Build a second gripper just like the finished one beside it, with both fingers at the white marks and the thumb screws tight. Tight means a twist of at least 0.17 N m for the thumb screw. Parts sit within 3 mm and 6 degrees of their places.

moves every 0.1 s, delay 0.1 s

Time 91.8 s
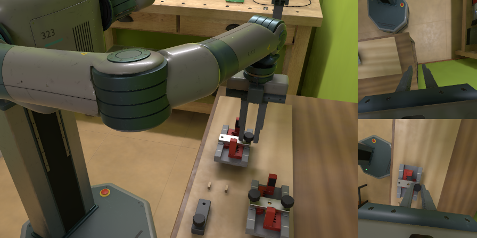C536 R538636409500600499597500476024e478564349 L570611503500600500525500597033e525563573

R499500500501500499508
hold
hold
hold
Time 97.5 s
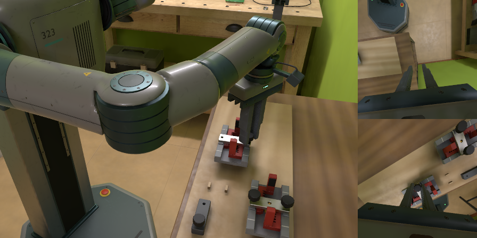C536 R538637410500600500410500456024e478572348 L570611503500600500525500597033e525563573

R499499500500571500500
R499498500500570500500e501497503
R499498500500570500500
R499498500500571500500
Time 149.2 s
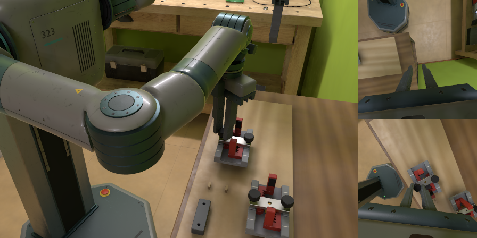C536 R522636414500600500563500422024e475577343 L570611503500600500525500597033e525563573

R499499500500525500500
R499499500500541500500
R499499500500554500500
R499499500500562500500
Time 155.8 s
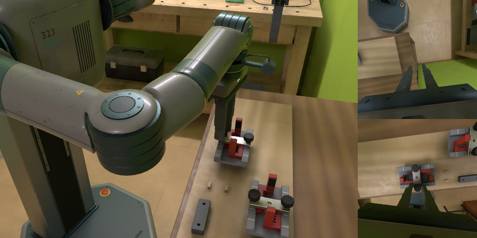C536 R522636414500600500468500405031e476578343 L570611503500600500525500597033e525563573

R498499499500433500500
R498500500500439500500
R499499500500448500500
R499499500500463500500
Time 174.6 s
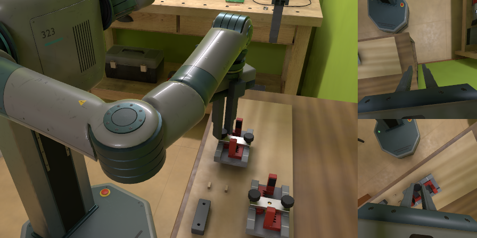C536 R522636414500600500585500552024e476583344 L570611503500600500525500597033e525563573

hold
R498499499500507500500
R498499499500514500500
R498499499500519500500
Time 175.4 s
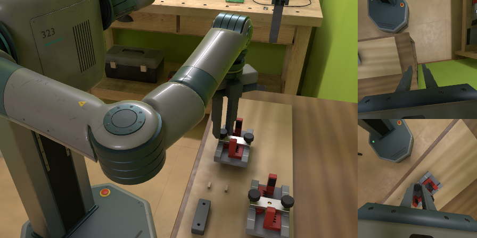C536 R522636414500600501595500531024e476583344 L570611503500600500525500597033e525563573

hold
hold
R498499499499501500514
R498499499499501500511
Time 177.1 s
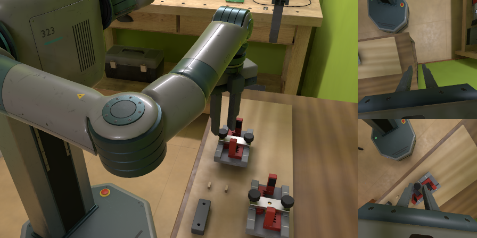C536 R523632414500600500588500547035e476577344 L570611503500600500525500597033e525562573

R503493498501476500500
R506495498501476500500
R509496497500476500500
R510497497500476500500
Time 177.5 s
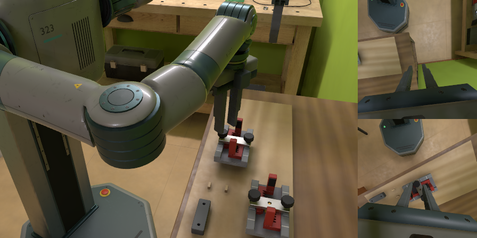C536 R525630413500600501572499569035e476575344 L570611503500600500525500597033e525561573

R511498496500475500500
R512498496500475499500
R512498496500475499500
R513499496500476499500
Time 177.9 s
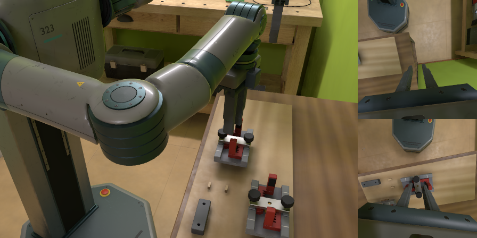C536 R529630412500600501549499587035e477575345 L570611503500600500525500597033e525561573

R514499495500476500500
R515500495500476500500
R514501495500475499500
R513502496500476499500
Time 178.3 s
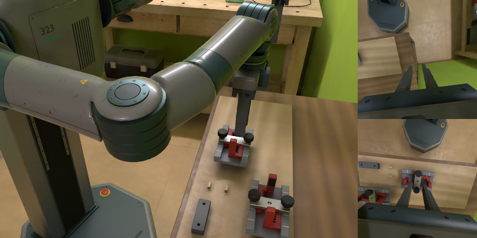C536 R534630411500600501523499597035e478575347 L570611503500600500525500597033e525561573

R510503497499477499500
R508504498499478499500
R504507498500481499500
R502510498500484500500
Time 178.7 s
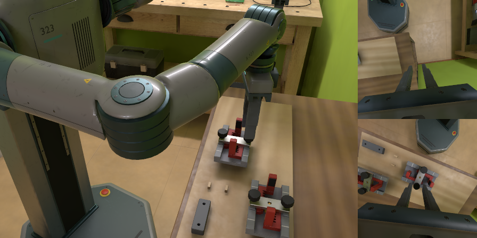C536 R538632410500600500497500600035e479575349 L570611503500600500525500597033e525561573

R500511499500487500500
R499511500500489500500
R499508500500492499500
R498505500500495499500
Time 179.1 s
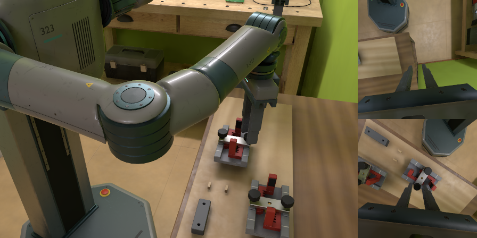C536 R538636410500600501483499599035e479578349 L570611503500600500525500597033e525561573

hold
R498500500500499500500
hold
hold
hold
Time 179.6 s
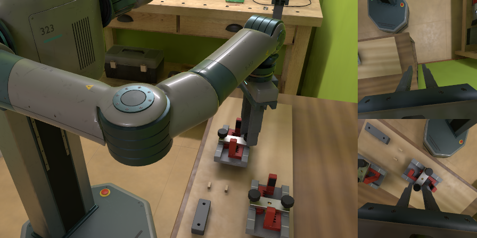C536 R538636410500600500481500598035e479578349 L570611503500600500525500597033e525561573

R499499499
R499499498500500500493
hold
R498499499500500500493
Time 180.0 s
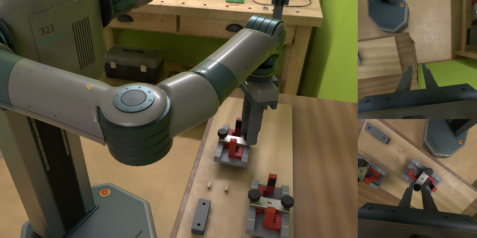C536 R538636410500600500481500598028e479578348 L570611503500600500525500597033e525561573

hold
R498499500500500500493
hold
R498499500500500500493
hold
R498499500500501500500
R498499500500509500500
R498499500500517500500
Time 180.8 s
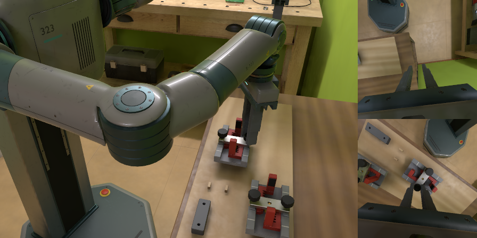C536 R538636410500600500481500598023e478578348 L570611503500600500525500597033e525561573

R498499500500524500500
R498499500500525500500
R498499500500519500500
R498499500500511500500
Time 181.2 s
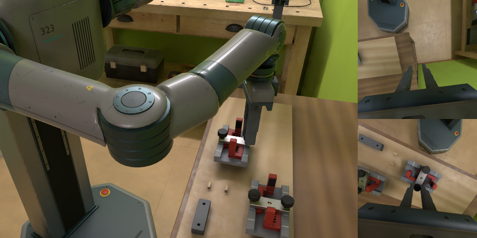C536 R538636410500600500505500600023e478579348 L570611503500600500525500597033e525561573

hold
hold
hold
R498499500500507500500
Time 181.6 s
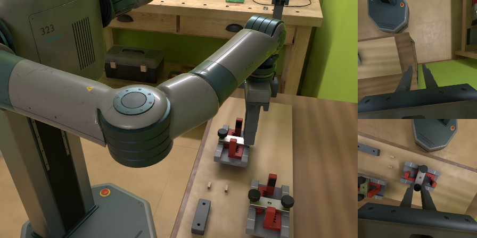C536 R538636410500600500511500599023e479579348 L570611503500600500525500597033e525561573

R498499500500513500500
R499499500500518500500
R499499500500519500500
R499499500500514500500
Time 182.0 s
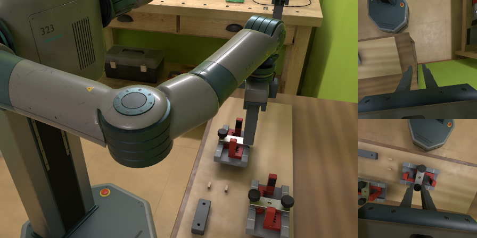C536 R538636410500600500525500597023e479579349 L570611503500600500525500597033e525561573

hold
hold
hold
hold
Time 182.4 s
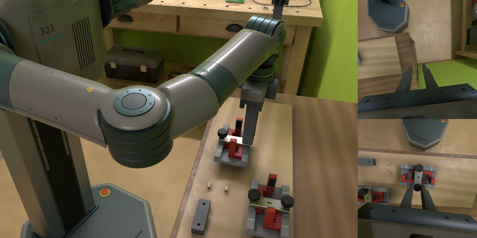C536 R538636410500600500533500594023e479580349 L570611503500600500525500597033e525561573

R499499500500501500515
R499499500500501500510
hold
R498499499
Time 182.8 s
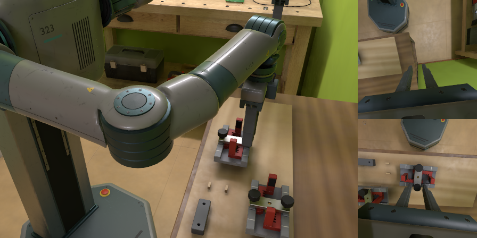C536 R538636410500600500534500594033e479580349 L570611503500600500525500597033e525561573

hold
hold
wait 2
R499497500
R499495499
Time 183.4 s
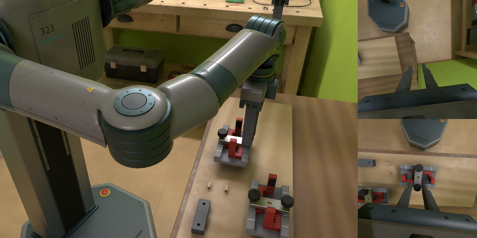C536 R538636410500600500534500594033e479580349 L570611503500600500525500597033e525561573

R498490499
R498486499500499500500
R498482500
R498480501
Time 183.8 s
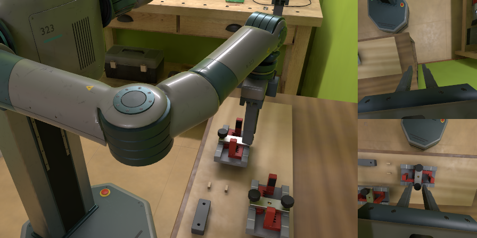C536 R538633409500600500534500594033e479577349 L570611503500600500525500597033e525561573

R496482504500498500500
R494485508501497500495
R492489514500497500500
R490493519500497500500
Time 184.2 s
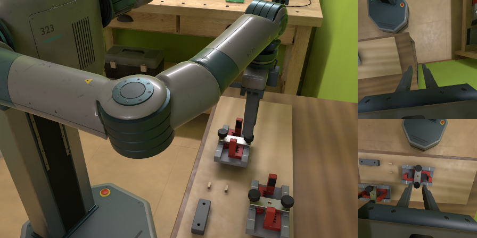C536 R537628411500600501531500595028e479575350 L570611503500600500525500597033e525561573

R489497523500497500500
R489501524
R491506520500498500500
R494509515
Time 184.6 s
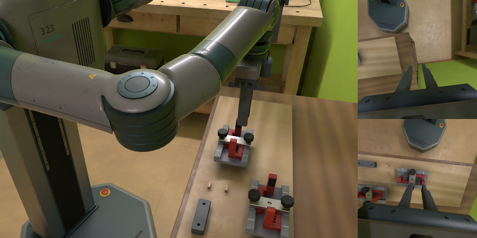C536 R534627419500600500529500596028e481575353 L570611503500600500525500597033e525561573

R497512509
R498515504
R499515501
R499514500
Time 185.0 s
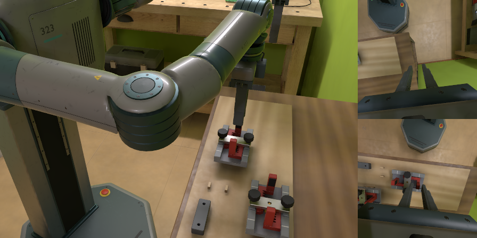C536 R533632422500600500528500596028e482578355 L570611503500600500525500597033e525561573

R499510500
R498507500
hold
hold
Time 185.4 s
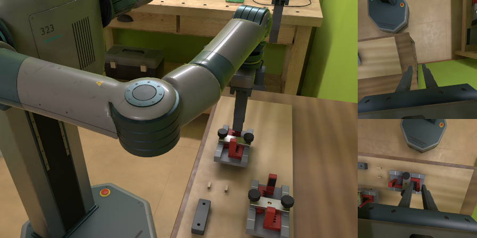C536 R533635422500600500528500596028e482580355 L570611503500600500525500597033e525561573

hold
hold
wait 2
R499499500500500500497
R499499500500500500496
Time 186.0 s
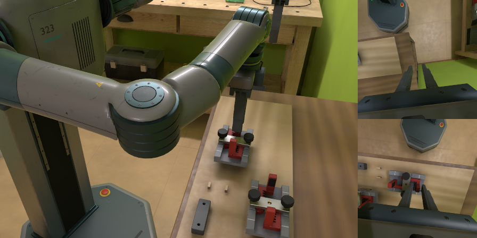C536 R533636422500600500528500596025e482580355 L570611503500600500525500597033e525561573

R499499500500500500497
hold
R498499499500500499497
hold
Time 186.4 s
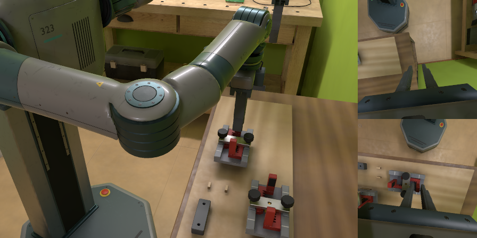C536 R533636422500600500528500596019e482580355 L570611503500600500525500597033e525561573

R498499499500500500497
hold
R499499500500500500497
hold
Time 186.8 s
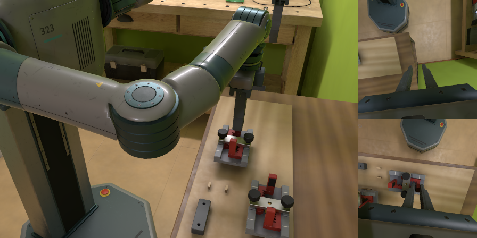C536 R533636422500600500528500596014e482580355 L570611503500600500525500597033e525561573

R499499500500500500497
hold
hold
hold
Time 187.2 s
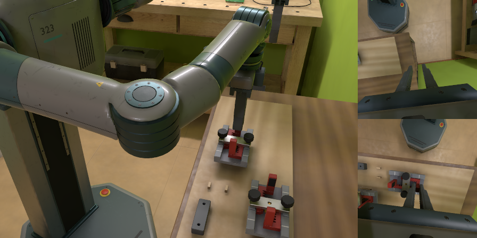C536 R533636422500600500528500596013e482580355 L570611503500600500525500597033e525561573

R498499500500499499500
hold
R498499501
hold
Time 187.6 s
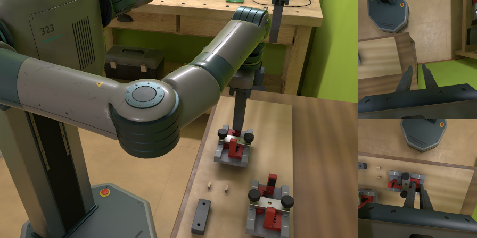C536 R533636422500600500527500596013e481580355 L570611503500600500525500597033e525561573

hold
R498499500
hold
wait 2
R498500500
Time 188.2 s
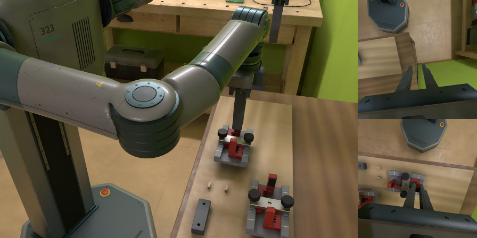C536 R533636422500600500527500596013e482580355 L570611503500600500525500597033e525561573

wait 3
R499500500501500500515
hold
hold
R498498500500500500500
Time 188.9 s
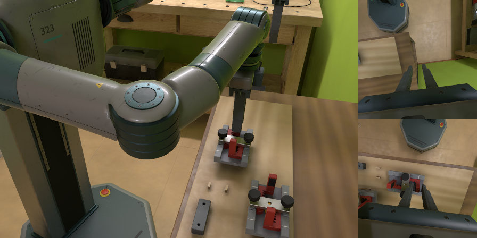C536 R533636422500600501527499596028e481581355 L570611503500600500525500597033e525561573

R498498500
hold
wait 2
R499497499 L498499500500500500540e502505497
R499493499 L498499500500500500540
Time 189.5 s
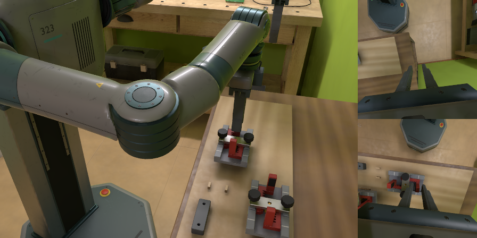C536 R533636422500600501527499596028e481581355 L570611503500600500525500597033e525562573

R498487500 L498499500500500500540
R498479500 L499497499500500500540
R498471500e501472502 L499498499500500500540
R498466499500501500500e500464501 L499498499500500500520e502500498
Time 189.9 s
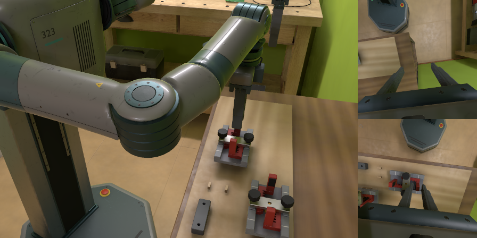C536 R533631422500600501527499596028e482577355 L570611503499600500525500597118e525562573

R494463496500502500500
R489463493500503500500
R483464488500503500500e490466488
R479467484500504500500e487465484
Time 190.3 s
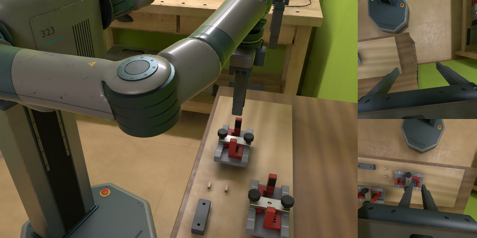C536 R531619421500600500529499596028e480566352 L570611503499600500525500597128e525563572

R476470481499504501500
R474471481500504501540
R473474480500504501540
R473477479500504500540e481479477
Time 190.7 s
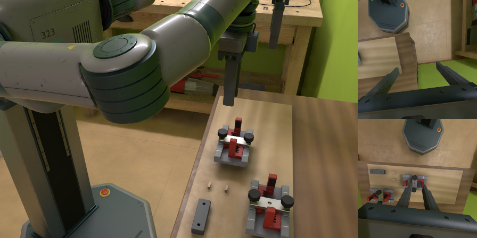C536 R523609415500600500533500594065e474557345 L570611503499600500525500597128e525563572

R473480479500504500540e478473478
R474482480500503500540 L498499500
R476486483500503501520
R480489485
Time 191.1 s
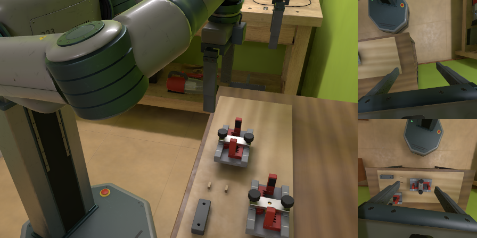C536 R515603408501600500537500593128e467549338 L570611503499600500525500597128e525563572

R486493489500502501500
R490495492
hold
R496498498
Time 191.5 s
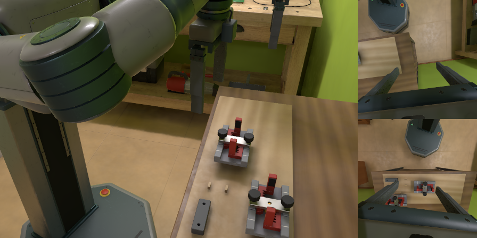C536 R511601405500600500539500592128e464548334 L570611503499600500525500597128e525563572

hold
hold
hold
hold
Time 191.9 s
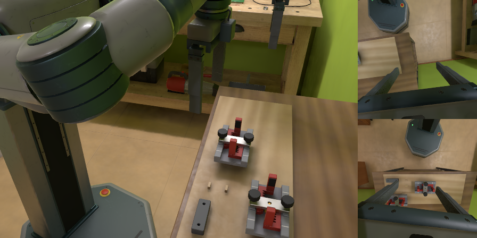C536 R510601404500600500539500592128e464548334 L570611503499600500525500597128e525563572

hold
hold
hold
hold
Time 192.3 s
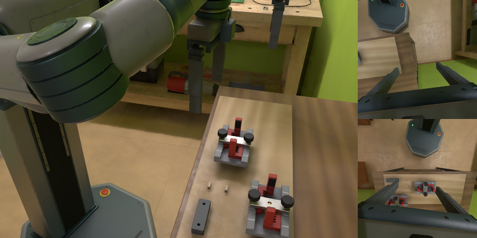C536 R510601404500600500539500592128e464548334 L570611503499600500525500597128e525563572

done
